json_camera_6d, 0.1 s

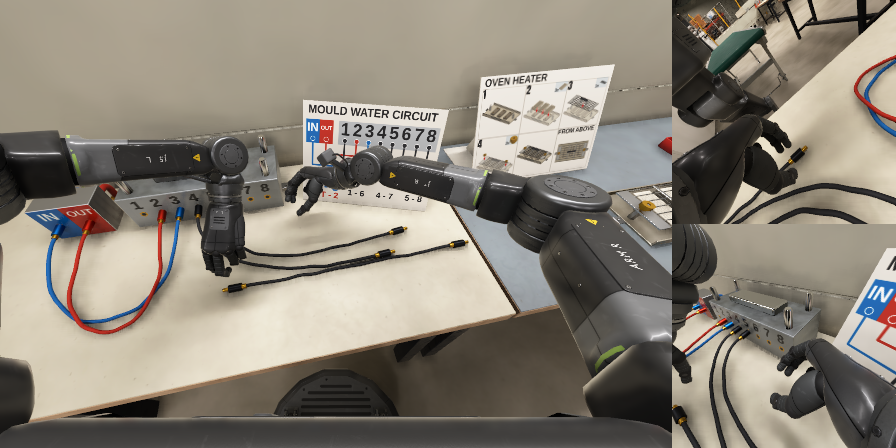R -98 -49 654, -55 73 41, -52 -68 52, 34, tips 14 23 125, 24 71 125, 6 72 125, -10 40 66, -21 39 60. L -237 76 573, -7 63 78, 0 -78 63, 31, tips 15 -24 124, 24 -69 125, 7 -70 126, -10 -40 66, -21 -39 59. Base. Head 0 52. Camera 589, 0 -61 -79
{"right": {"position": [-0.098, -0.049, 0.654], "rotation": [-0.654, -0.074, -0.753, -0.518, -0.682, 0.517], "gripper": 0.034, "thumb": [0.014, 0.023, 0.125], "index": [0.024, 0.071, 0.125], "middle": [0.006, 0.072, 0.125], "ring": [-0.010, 0.040, 0.066], "little": [-0.021, 0.039, 0.060]}, "left": {"position": [-0.237, 0.076, 0.573], "rotation": [-0.997, -0.050, -0.055, 0.005, -0.778, 0.628], "gripper": 0.031, "thumb": [0.015, -0.024, 0.124], "index": [0.024, -0.069, 0.125], "middle": [0.007, -0.070, 0.126], "ring": [-0.010, -0.040, 0.066], "little": [-0.021, -0.039, 0.059]}, "base": [0.000, 0.000, 0.000], "head": [-0.001, 0.909]}

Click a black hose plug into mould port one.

{"right": {"position": [-0.099, -0.049, 0.653], "rotation": [-0.654, -0.074, -0.753, -0.518, -0.682, 0.517], "gripper": 0.034, "thumb": [0.015, 0.023, 0.125], "index": [0.024, 0.072, 0.126], "middle": [0.006, 0.071, 0.126], "ring": [-0.010, 0.040, 0.066], "little": [-0.021, 0.039, 0.060]}, "left": {"position": [-0.222, 0.096, 0.570], "rotation": [-0.986, 0.053, -0.159, -0.144, -0.750, 0.645], "gripper": 0.031, "thumb": [0.015, -0.024, 0.125], "index": [0.024, -0.069, 0.125], "middle": [0.006, -0.069, 0.126], "ring": [-0.010, -0.040, 0.066], "little": [-0.022, -0.039, 0.060]}, "base": [0.000, 0.000, 0.000], "head": [0.000, 0.908]}
